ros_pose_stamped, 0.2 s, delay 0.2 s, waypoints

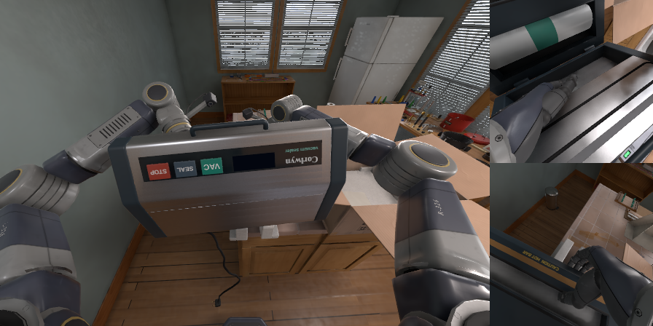R 610 -37 1258, -33 23 -92, 94 12 -31, 54, tips 16 9 124, 23 77 126, 4 78 126, -13 78 122, -27 75 109. L 340 64 1437, -88 -45 11, -2 26 96, 0, tips 64 -96 79, 24 -80 105, 5 -84 111, -14 -79 106, -43 -64 90. Base. Head 0 41. Camera 128 5 1673, 75 0 -67, 0 -100 0
right_pose: {position: {x: 0.6098, y: -0.0365, z: 1.2585}, orientation: {x: -0.664, y: -0.719, z: 0.027, w: 0.203}}
right_gripper: {position: 0.0535}
right_thumb: {thumb_x: 0.0164, thumb_y: 0.0089, thumb_z: 0.1242}
right_index: {index_x: 0.0230, index_y: 0.0769, index_z: 0.1256}
right_middle: {middle_x: 0.0039, middle_y: 0.0779, middle_z: 0.1256}
right_ring: {ring_x: -0.0126, ring_y: 0.0778, ring_z: 0.1219}
right_little: {little_x: -0.0271, little_y: 0.0751, little_z: 0.1094}
left_pose: {position: {x: 0.3400, y: 0.0638, z: 1.4374}, orientation: {x: 0.523, y: -0.415, z: -0.308, w: 0.678}}
left_gripper: {position: 0.0000}
left_thumb: {thumb_x: 0.0645, thumb_y: -0.0956, thumb_z: 0.0792}
left_index: {index_x: 0.0236, index_y: -0.0798, index_z: 0.1053}
left_middle: {middle_x: 0.0049, middle_y: -0.0836, middle_z: 0.1110}
left_ring: {ring_x: -0.0136, ring_y: -0.0786, ring_z: 0.1056}
left_little: {little_x: -0.0427, little_y: -0.0637, little_z: 0.0901}
base: {forward: 0.0000, left: 0.0000, turn_left: 0.000}
head: {pan: 0.001, tilt: 0.721}

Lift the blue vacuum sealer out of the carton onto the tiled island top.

right_pose: {position: {x: 0.6117, y: -0.0426, z: 1.2739}, orientation: {x: -0.665, y: -0.715, z: 0.034, w: 0.214}}
right_gripper: {position: 0.0392}
right_thumb: {thumb_x: 0.0204, thumb_y: 0.0667, thumb_z: 0.1021}
right_index: {index_x: 0.0200, index_y: 0.0454, index_z: 0.1160}
right_middle: {middle_x: 0.0040, middle_y: 0.0603, middle_z: 0.1200}
right_ring: {ring_x: -0.0121, ring_y: 0.0690, ring_z: 0.1198}
right_little: {little_x: -0.0273, little_y: 0.0725, little_z: 0.1094}
left_pose: {position: {x: 0.3321, y: 0.0627, z: 1.4457}, orientation: {x: 0.535, y: -0.402, z: -0.320, w: 0.671}}
left_thumb: {thumb_x: 0.0646, thumb_y: -0.0955, thumb_z: 0.0793}
left_middle: {middle_x: 0.0049, middle_y: -0.0835, middle_z: 0.1110}
left_ring: {ring_x: -0.0137, ring_y: -0.0825, ring_z: 0.1078}
left_little: {little_x: -0.0385, little_y: -0.0516, little_z: 0.0850}
base: {forward: 0.0005, left: 0.0144, turn_left: -0.004}
head: {pan: 0.001, tilt: 0.720}
